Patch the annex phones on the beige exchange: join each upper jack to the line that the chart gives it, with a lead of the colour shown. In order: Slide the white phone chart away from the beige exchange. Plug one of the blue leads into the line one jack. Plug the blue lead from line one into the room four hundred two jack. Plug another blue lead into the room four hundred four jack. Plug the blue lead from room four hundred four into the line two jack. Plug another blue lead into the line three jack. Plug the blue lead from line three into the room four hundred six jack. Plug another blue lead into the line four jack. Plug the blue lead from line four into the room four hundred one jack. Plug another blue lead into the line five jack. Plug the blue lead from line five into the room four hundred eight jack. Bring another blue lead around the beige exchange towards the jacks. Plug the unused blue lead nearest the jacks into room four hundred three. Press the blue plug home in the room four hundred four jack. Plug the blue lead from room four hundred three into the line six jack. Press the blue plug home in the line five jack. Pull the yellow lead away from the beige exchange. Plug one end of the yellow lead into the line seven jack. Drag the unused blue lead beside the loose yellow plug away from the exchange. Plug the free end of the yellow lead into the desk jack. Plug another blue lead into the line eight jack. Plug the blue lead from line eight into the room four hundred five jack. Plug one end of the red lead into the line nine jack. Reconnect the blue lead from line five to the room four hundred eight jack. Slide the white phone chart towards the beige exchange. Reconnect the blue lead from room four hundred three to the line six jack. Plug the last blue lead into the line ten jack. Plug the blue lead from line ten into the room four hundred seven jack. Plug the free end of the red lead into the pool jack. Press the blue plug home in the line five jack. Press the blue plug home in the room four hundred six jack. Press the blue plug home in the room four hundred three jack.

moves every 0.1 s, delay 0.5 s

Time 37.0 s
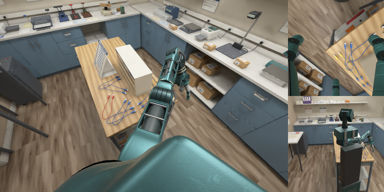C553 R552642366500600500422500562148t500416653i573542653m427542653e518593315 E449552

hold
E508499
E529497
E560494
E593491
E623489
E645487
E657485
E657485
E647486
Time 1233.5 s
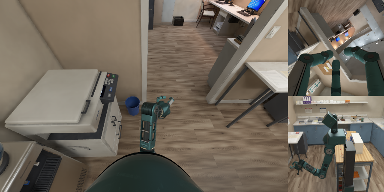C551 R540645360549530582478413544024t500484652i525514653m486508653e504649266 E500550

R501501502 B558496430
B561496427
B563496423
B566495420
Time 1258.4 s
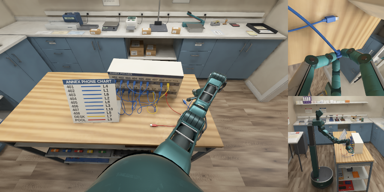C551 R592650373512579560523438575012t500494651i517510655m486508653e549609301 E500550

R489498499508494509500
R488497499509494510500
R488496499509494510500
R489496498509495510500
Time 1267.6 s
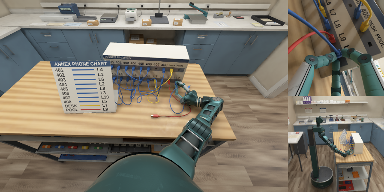C551 R555632382445488583567435535011t500494651i518510655m486508653e554612295 E500550

R498501501
R498501501502500501500
Rt500493501i499500500
Rt500488501
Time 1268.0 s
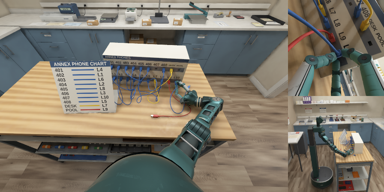C551 R555632381446489583567435535012t500494651i518510655m486508653e553614294 E500550

Rt500485501
hold
Rt500502500
Rt500508500
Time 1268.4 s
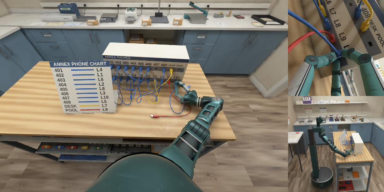C551 R555632381445489583567435536012t500494651i518510655m486508653e553614293 E500550

Rt500509500
hold
hold
Rt500503499
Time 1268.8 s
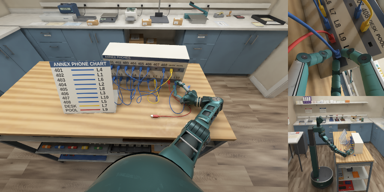C551 R555631381445489583567435535021t500479652i517510655m486508653e553614293 E500550

Rt500504498
hold
Rt500504497i500500499
hold
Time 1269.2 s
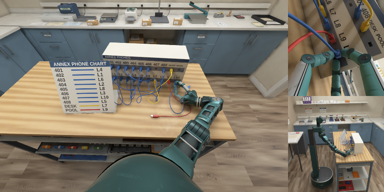C551 R554631381445489583567435535016t500488652i517510655m486508653e552614293 E500550

Rt500502498
Rt500499500i498499500
R499501500502500500500t500498502i497498500
R500501500502500497500
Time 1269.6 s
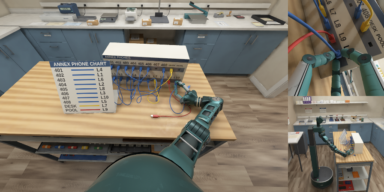C551 R554632381445489583567435535015t500490652i518510655m486508653e552614293 E500550

R501501500501500494500i499499500
R502501500501500492500
R502500500501500493500i499499499
R501499500501500496500
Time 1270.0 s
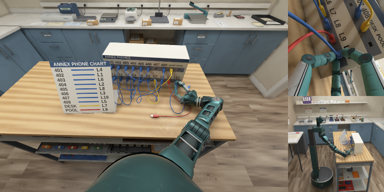C551 R554632381445489583567435535015t500490650i518511655m486508653e552614293 E500550

Rt500501499i498499498
Rt500502499
Rt500502498
Rt500502498i488493496
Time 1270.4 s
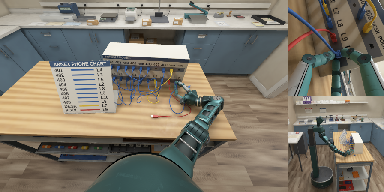C551 R555632381444492583561429535015t500489652i518510655m486508653e552615292 E500550

Ri483490492
Rt500502499
Rt500503500
Rt500505500
